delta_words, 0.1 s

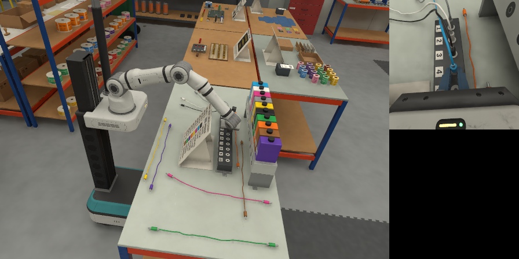R 278 989 1279, 7 75 65, 99 0 -11, 13. Base. Camera 1066, 4 62 78, 100 -7 0

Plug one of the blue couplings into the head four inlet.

R left 1 down 6 near 3 tipnear 1 close 13 B500500500
